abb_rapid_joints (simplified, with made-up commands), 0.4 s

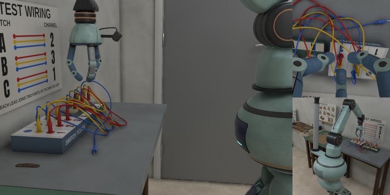R joints -5 26 94 0 52 -62, 512 47 179, 0 1 -100, 39 92 1, 24, tips 0 -20 146, 17 10 147, -18 10 147. Torso joints 278. Base. Camera 224 885 308, 13 -97 -22, -99 -14 0
MoveAbsJ [-4.9,26.5,93.6,0.0,51.9,-61.9], v10, fine, tool0;
g_MoveTo 24.5;
Set_thumb [0.0,-20.2,146.5];
Set_index [17.4,10.1,146.8];
Set_middle [-17.7,10.4,147.0];
Set_torso [277.8];
Set_base [0.0,0.0,0.0];

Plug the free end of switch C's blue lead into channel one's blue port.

MoveAbsJ [-14.7,29.8,101.2,0.4,41.7,-34.0], v300, fine, tool0;
g_MoveTo 24.7;
Set_thumb [0.0,-20.0,146.4];
Set_index [18.0,9.9,146.3];
Set_middle [-17.8,10.2,146.5];
Set_base [0.2,0.0,0.0];
